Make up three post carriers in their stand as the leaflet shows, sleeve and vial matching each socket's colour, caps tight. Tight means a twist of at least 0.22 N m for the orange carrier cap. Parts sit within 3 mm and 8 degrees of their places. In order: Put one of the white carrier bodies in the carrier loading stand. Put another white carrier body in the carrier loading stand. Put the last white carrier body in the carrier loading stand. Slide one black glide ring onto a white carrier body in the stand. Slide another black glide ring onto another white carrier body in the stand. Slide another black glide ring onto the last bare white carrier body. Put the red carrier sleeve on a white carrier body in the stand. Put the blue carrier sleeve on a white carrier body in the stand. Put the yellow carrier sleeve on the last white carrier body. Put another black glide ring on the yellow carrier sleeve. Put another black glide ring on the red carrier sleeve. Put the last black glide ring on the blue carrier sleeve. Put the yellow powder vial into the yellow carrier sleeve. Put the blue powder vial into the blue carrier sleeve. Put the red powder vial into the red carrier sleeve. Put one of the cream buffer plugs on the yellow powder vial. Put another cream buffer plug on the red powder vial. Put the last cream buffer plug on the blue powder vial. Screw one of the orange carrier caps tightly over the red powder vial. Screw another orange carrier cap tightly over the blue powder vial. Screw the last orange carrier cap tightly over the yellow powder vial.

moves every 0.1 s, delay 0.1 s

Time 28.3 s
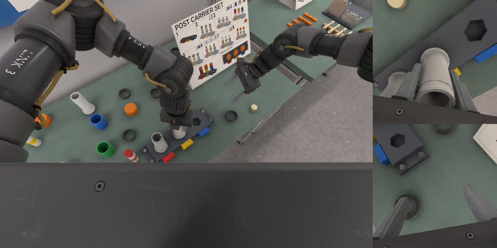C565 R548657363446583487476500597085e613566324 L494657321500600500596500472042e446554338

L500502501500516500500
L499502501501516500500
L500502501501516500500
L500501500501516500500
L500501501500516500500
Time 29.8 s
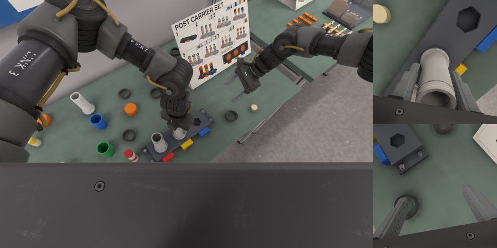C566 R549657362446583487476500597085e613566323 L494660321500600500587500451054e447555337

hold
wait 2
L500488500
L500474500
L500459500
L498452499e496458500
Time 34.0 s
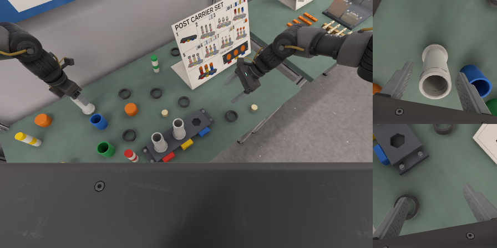C566 R549657362446583487476500597085e613566323 L387659353500600500588500452067e368552309

L500510500500500500460
L500504499500500500460
L500500500500500500460
L500500500500500500460
hold
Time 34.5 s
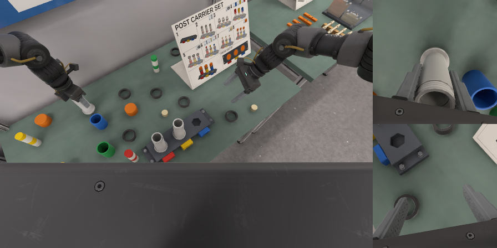C566 R549657363446583487476500597085e613566323 L387663353500600500588500452041e369553310

hold
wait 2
L501488499
L504476499
L512464499
L523460497500500500500
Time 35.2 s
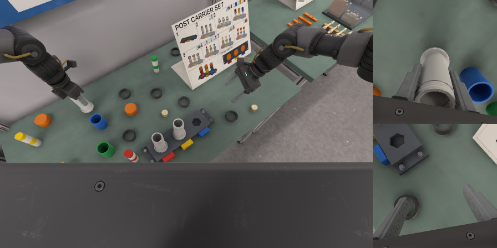C566 R549657362446583487476500597085e613566323 L389655353500600500588500452041e367549308

L535462495
L545469493
L552478492
L555485493e523492521
L556491492e525492523
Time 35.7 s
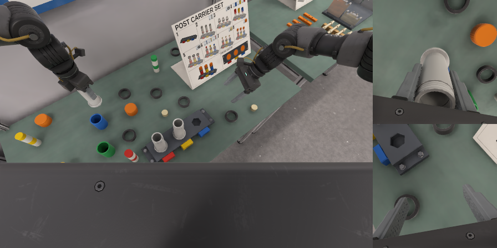C566 R549657362446583487476500597085e613566323 L411641350499600500588501452041e372542313

L557493492
L558495492
L557497491
L556498492
L556499492
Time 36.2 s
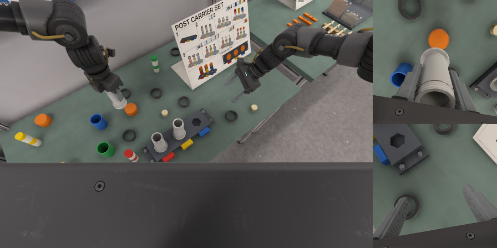C566 R549657362446583487476500597085e613566323 L439639346499600500588500452041e389541326

L557498492e544501522
L557498491e548499521
L556497492e548499518
L557497492e549501516
L555500491e552504512
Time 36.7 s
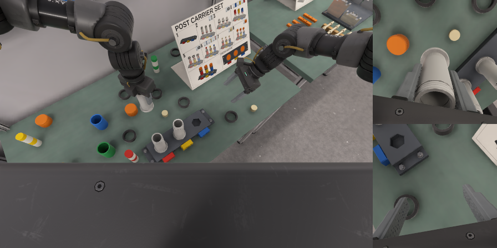C566 R549657362446583487476500597085e612566324 L467639341499600500588500452041e413543336

L556497492
L555498492
L557497492
L557501491
L555504492501499499500
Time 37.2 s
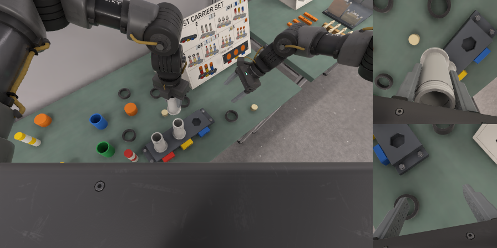C566 R549656362446583487476500597085e613566323 L495637337499600500588500452041e440543338

L549510493
L541516494
L527520496
L514519498
L504513499
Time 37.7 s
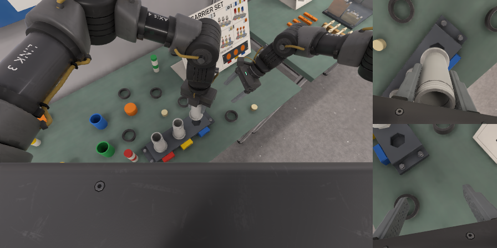C566 R548656362446583487476500597085e613566323 L513645335500600500588500453041e457551336

L500505500
hold
hold
hold
L500505500
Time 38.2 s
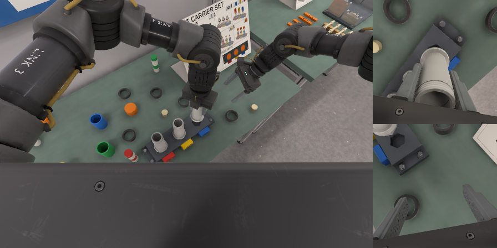C566 R549656362446583487476500597085e613566323 L513646335500600501588500453041e458552336

L500514499
L500521499
L500521499
L500517500
L500513500
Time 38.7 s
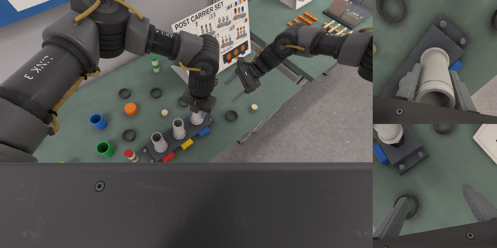C566 R549656362446583487476500597085e613566323 L513655335500600500588500453041e459558335

L499509500500504500500
L499506500500509500500
L500505500500514500500
L500504500500516500500
L500504500500517500500
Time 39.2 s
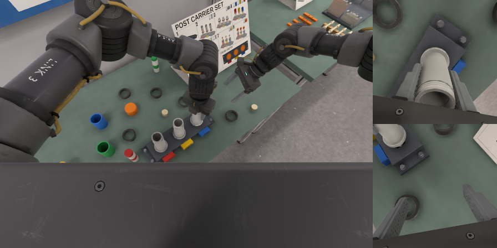C565 R549656363446583487476500597085e613566324 L513657335500600501580500440041e460558335

L500503500500517500500
L500503500500517500500
L500503500500516500500
L500502500500516500500
L500502500500516500500
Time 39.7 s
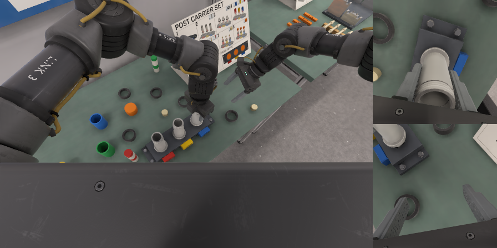C565 R549656363446583487476500597085e613566324 L513657335500600501560501420041e461556335

L500502500499516500500
L500502500499516500500
L500501500500516500500
L500501500501516500500
L500502500501516500500
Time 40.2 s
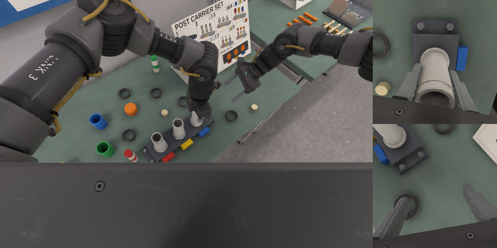C566 R549656362446583487476500597085e613566323 L513658335500600500536500407041e462554335

L500503500500516500500
L500500500500499500500
hold
hold
hold
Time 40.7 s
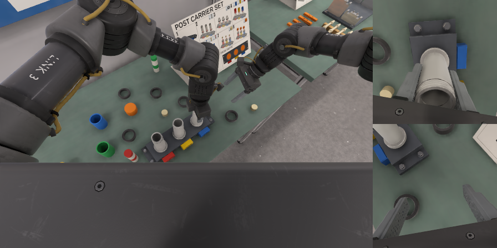C566 R549656362446583487476500597085e613566323 L513658334500600501533501405041e462554334

hold
L500502500500499500500
L500505500500498500513
L500505500500498500500
hold
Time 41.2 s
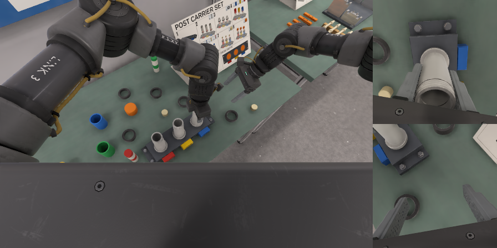C566 R549656362446583487476500597085e613566323 L513659335500600501534501406048e463556334

hold
hold
hold
hold
R509493498500506500500 L499489500
R519486496500513500500 L499476500
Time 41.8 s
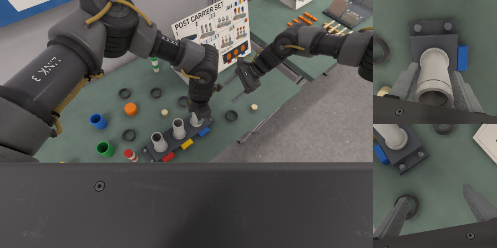C566 R549656362446583487476500597085e615565322 L513659335500600501535501406054e462555334

R527481494500518501500 L500462500
R529480492500519501500 L502455500500499499500
R531479492500520501500 L499456507501498496500
R530479493500520501500 L494465517503497492531
R529480494500520501500 L487479532505495489500
